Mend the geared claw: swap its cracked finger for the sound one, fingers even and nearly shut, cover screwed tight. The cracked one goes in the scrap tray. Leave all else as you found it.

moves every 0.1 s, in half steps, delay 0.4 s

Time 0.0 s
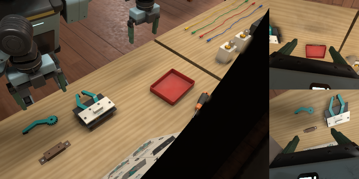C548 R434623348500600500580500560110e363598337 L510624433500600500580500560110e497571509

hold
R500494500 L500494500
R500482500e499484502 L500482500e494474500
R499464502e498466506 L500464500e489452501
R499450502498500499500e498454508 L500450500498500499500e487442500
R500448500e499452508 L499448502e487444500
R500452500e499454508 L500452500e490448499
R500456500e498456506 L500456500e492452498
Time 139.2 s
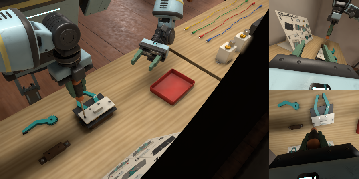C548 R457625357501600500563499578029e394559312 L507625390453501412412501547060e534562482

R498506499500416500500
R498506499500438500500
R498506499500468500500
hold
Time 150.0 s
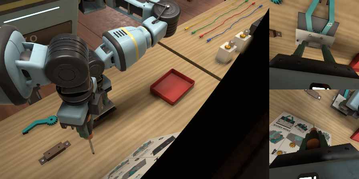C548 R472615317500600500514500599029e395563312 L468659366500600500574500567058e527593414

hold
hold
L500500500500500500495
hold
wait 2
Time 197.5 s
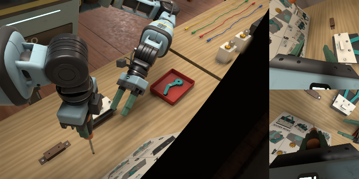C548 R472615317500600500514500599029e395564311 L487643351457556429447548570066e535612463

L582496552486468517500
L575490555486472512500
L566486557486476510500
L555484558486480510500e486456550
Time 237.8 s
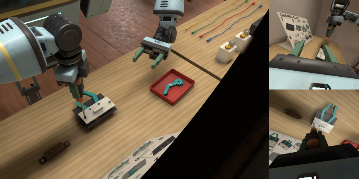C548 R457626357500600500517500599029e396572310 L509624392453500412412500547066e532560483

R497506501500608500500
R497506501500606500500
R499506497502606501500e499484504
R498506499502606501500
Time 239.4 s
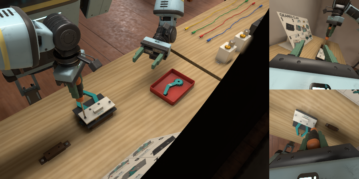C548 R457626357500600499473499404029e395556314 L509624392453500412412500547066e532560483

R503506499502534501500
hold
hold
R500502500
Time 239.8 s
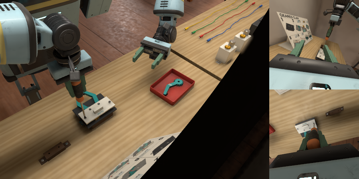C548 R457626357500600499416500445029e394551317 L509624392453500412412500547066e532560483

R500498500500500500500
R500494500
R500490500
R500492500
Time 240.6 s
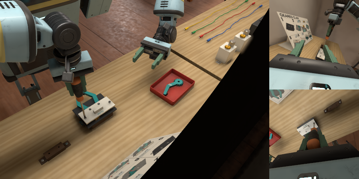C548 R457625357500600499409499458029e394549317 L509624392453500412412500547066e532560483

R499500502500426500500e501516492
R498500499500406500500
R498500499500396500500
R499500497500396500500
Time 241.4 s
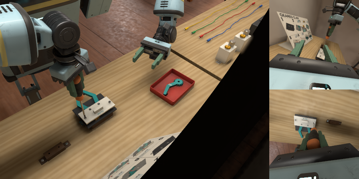C548 R457625357500600499458499409029e394554315 L509624392453500412412500547066e532560483

R499500497500396500500
R501500498500396500500
R500504500499394502500
R502498501500394500500
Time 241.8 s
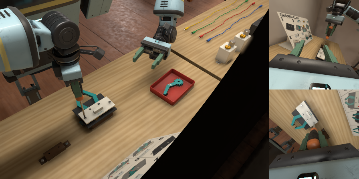C548 R457624357501600499534499406029e394560312 L509624392453500412412500547066e532560483

R500498500500394500500e503514499
R501500498500394500500
R502500501499394502500
R501498498500394500500
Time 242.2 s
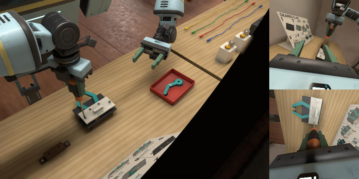C548 R457625357500600500594499466029e394564311 L509624392453500412412500547066e532560484

R500500500500394500500e501512498
R500500500500396500500
R502500501500394500500
R502500501500394500500
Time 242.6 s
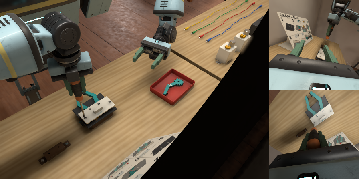C548 R457625357500600500590500543029e395568310 L509624391453500412412500547066e532560483

R502500501500394500500
R503500503499398502500e506508502
R502500507497416501500
R501500504498440499500
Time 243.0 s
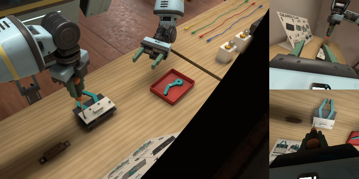C548 R457625356500600501533499594029e395572310 L509624392453500412412500547066e533560484

R499500502500468500500
hold
R500500500500498500500
hold
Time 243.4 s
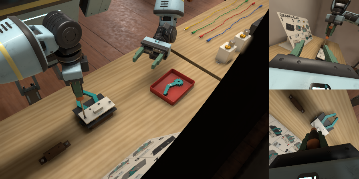C548 R457625357500600500467500594029e397574310 L509624391453500412412500547066e533560484

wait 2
R503502499
R503504499
R500508500
R499508502
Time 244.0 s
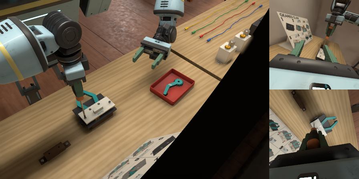C548 R457625357500600500458500591029e397574310 L509624392453500412412500547066e533560484

R500506500
R500506500
R501508498
hold
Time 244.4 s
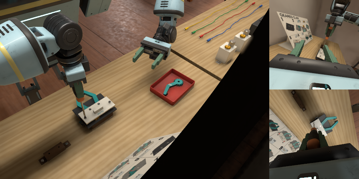C548 R457626357499600500459500591029e397575310 L509624392453500412412500547066e533560484

hold
R499508497501522498500
R499508497501546498500
R501508498500574500500
R501508498500594500500
R501508496500604500500e498490499
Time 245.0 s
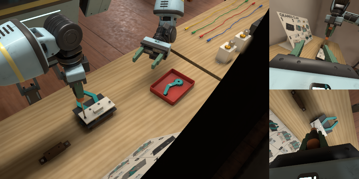C548 R457626357499600500459500591029e397575310 L509624392453500412412500547066e533560484

R501508496500606500500
R501506498498608499500
R499506497498608499500
R498506499498606499500
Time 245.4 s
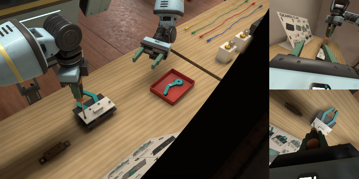C548 R457626357500600500498500600029e396575310 L509624392453500412412500547066e533560484

R498506499498606499500e496486501
R499506497500606500500
R499506497500606500500
R499506497500608500500
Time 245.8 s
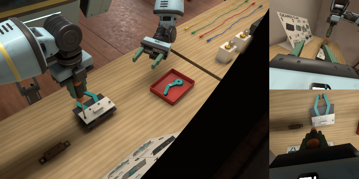C548 R457626357500600500576500565029e396572310 L509624392453500412412500547066e532560483

R497506501498606499500e497484501
R497506503498606499500
R497506501500606500500
R499506502500606500500
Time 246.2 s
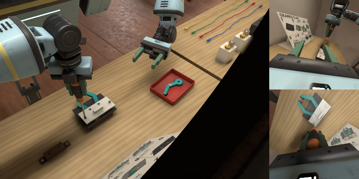C548 R457626357500600500600500493029e395570310 L509624392453500412412500547066e533561484

R499506502500606500500e501482504
R499506502500606500500
R499506502500606500500
R499506502500606500500e500482506
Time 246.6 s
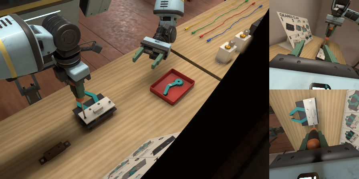C548 R457626357501600499565499424029e395567311 L509624392453500412412500547066e533560484

R500506500502606501500
R501506503500606500500
R501506503500602500500
R501506503500584500500
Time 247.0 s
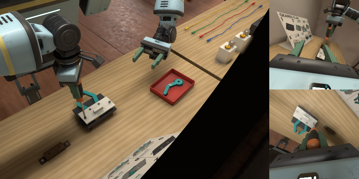C548 R457626357500600499493499400029e395563312 L509624392453500412412500547066e533561484

R498504499501560498500
R498504499501534498500e499490502
hold
hold
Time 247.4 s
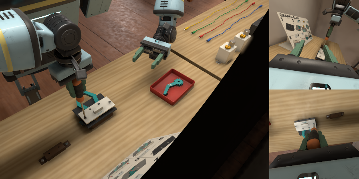C548 R457626357500600499431499428029e395559313 L509624392453500412412500547066e532560484

hold
R500500500
R500496500
R500492500
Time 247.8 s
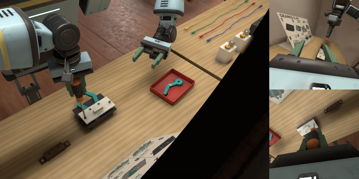C548 R457626357500600499409500459029e395556314 L509623391453500412412500547066e533560484

R500488500
hold
hold
hold
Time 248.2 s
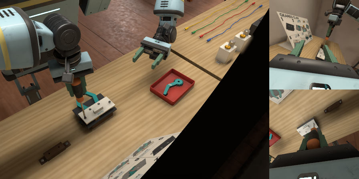C548 R457626357500600499409500459029e395557314 L509624392453500412412500547066e533561484

R498488499500482500500
R501478503499462502500
R501474503499440502500
R498476499500424500500
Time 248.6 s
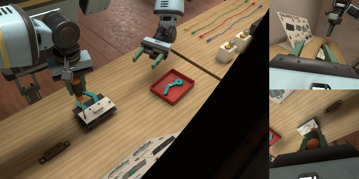C548 R457625357500600499409500458029e394556314 L509624392453500412412500547066e533561484

R500484500500418500500
R501494503500414500500
R505500504502414501500
R508500507500416500500e512512502
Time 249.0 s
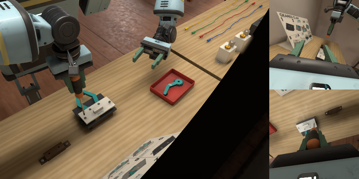C548 R457621357500600499423499436029e394556314 L509624392453500412412500547066e533561484

R513502511500416500500
R519500514500416500500
R520504517499414502500
R520500517500414500500
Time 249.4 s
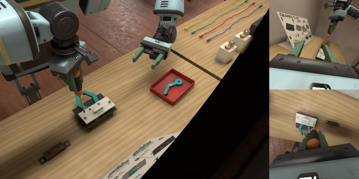C548 R457619358500600499468499405029e395560312 L509624392453500412412500547066e533561484

R521498519500414500500
R521498519500414500500
R523498520500416500500
R524500522500416500500
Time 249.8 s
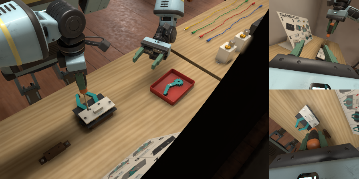C548 R461619361500600499537499407029e399563314 L509624392453500412412500547066e533561484

R524502522500414500500
R524502522500414500500
R523500520500416500500
R523498520500416500500
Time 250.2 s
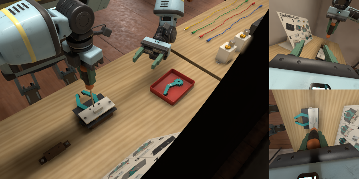C548 R465619364500600499581499441029e405566317 L509624392453500412412500547066e533561484

R521500519500414500500
R519500519500414500500
R517500518500414500500
R519500514500416500500
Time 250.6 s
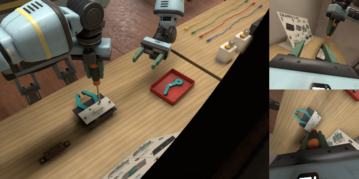C548 R470619369500600500600500500029e411569321 L509624392453500412412500547066e533561484

R517500512500414500500
R514500509500414500500
R510498507500414500500
R505500504500416500500
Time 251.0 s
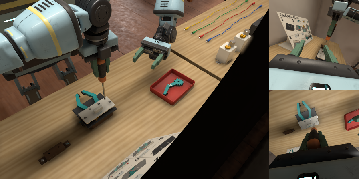C548 R474619374500600500575500566029e415571325 L509624392453500412412500547066e533561484

R502508501500416500500
R500516500500418500500
R500520500500432500500
R500520500500450500500
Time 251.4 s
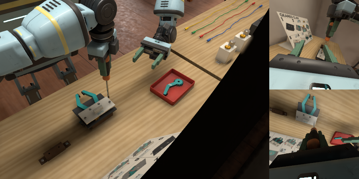C548 R477619376500600500529500596029e418573328 L509624392453500412412500547066e533561484

R499512502500474500500
R500504500500492500500
R500500500
hold
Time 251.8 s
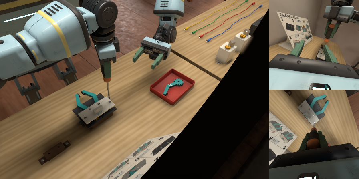C548 R478622376500600500464500593029e418575328 L509624392453500412412500547066e533561484

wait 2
R498502499
R498506499
R500508500
R500506500
R501506498
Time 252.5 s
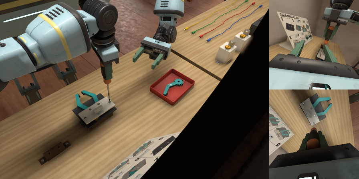C548 R478624376500600500453500588029e418576328 L509624392453500412412500547066e533561484

hold
R498504499
hold
hold
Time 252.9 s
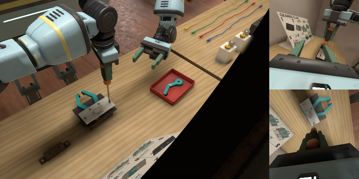C548 R478625376500600500453500588029e418577328 L509624392453500412412500547066e533561484

hold
R503504499499520502500
R503504499499546502500
R499504497500574500500
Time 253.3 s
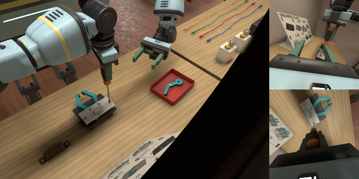C548 R477625376500600500453500588029e418577327 L509624392453500412412500547066e533561484

R499506496500596500500
R499506497500604500500
R501506496499606502500
R500506500497608501500
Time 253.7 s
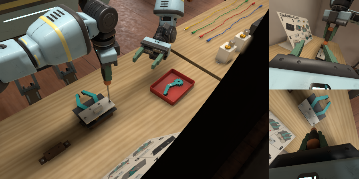C548 R478625376500600500468500595029e418577328 L509624392453500412412500547066e533561484

R496506499498608499500
R498504499498606499500
R499504497500608500500
R499504497500608500500
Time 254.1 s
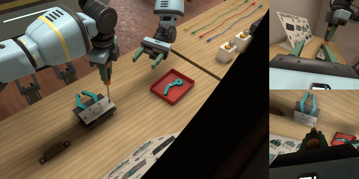C548 R478625376500600501539499592029e418577327 L509624392453500412412500547066e533561484

R497504497500606500500
R496504499500608500500
R500504500499608502500
R500504500499608502500
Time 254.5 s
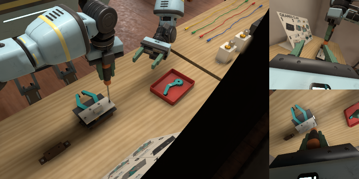C548 R478625376501600500589499546029e418576327 L509624392453500412412500547066e533561484

R500504500499606502500
R496504499500606500500e498488499
R496504499500606500500
R500506500499608502500
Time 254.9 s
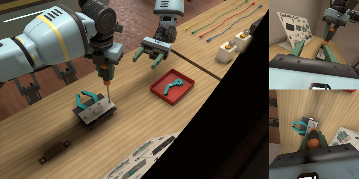C548 R477625375501600500592499461029e417575327 L509624392453500412412500547066e533561484

R498506499499608502500
R499506502497608501500
R499506502497606501500
R500506500499606502500
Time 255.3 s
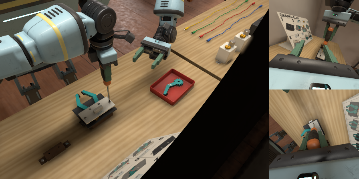C548 R477625375501600500537500407029e417573327 L509624392453500412412500547066e533561484

R500506500500602500500
R500504500500586500500
R503504503497562501500
R503504499499534502500
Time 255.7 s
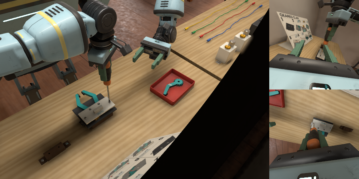C548 R477625376500600500460500408029e417572327 L509624392453500412412500547066e533561484

hold
R501504498
hold
hold
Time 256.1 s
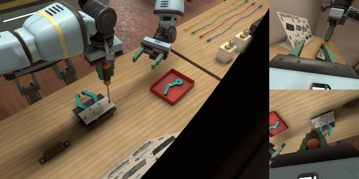C548 R477626376500600500415500448029e417570328 L509624392453500412412500547066e533561484

R501500498
R503494499
R502490501
R502488501
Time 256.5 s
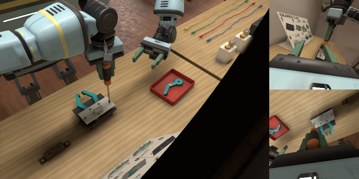C548 R478626376499600500412499452029e417570328 L509624392453500412412500547066e533561484

R499492502498500499500
R499496502
hold
hold
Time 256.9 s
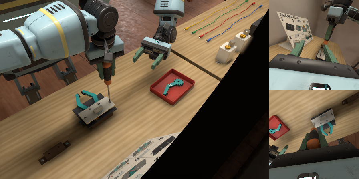C548 R478624376499600500412499453029e417570328 L509624391453500412412500547066e533561484

R499500502500478500500
R497500501500454500500
R496500501500428500500
R497500497500406500500
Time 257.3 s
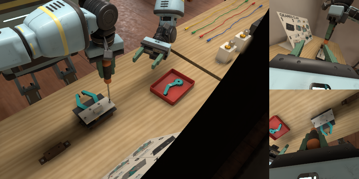C548 R478624376499600499412499453029e418569328 L509624392453500412412500547066e533561484

R499500497500396500500
R501500496502396501500
R499500497500396500500
R499500497500394500500
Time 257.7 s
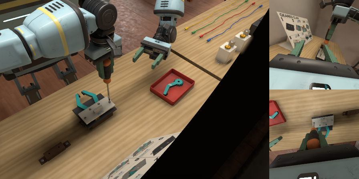C548 R477624376500600499431499427029e417570328 L509624392453500412412500547066e533561484

R501500498500394500500
R501500498500394500500
R500502500500394500500
R500502500500396500500
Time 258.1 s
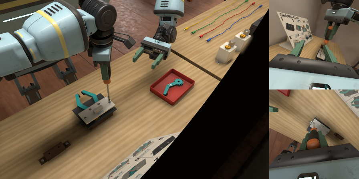C548 R477624376500600499501499400029e417572327 L509624392453500412412500547066e533561484

R504500501499394502500
R503498499500394500500
R502500501500396500500
R500500500500394500500
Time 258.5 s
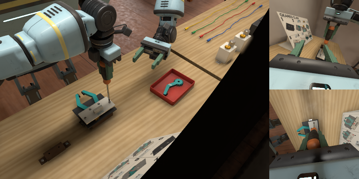C548 R477624375501600500572499430029e417574327 L509624392453500412412500547066e533561484

R500500500500394500500
R501498498500394500500
R502498501499396502500
R504498501499396502500
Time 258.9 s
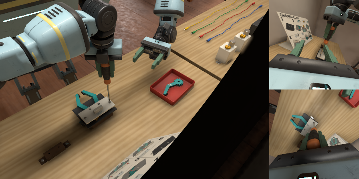C548 R478624376501600500599499511029e417575327 L509624392453500412412500547066e533561484

R501498503500394500500
R499498502500394500500
R499500502500394500500
R499500502500398500500
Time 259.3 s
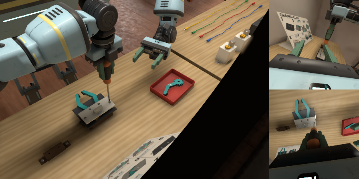C548 R478624375500600500570500572029e418576327 L509624391453500412412500547066e533561484

R500500500500416500500
R500500500500440500500
R498500499500468500500
hold
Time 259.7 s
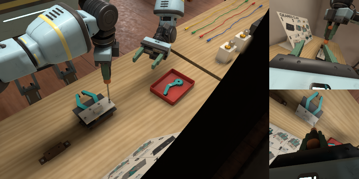C548 R478624376500600500499500600029e418577328 L509624392453500412412500547066e533561484

R500500500500498500500
hold
hold
R499502502
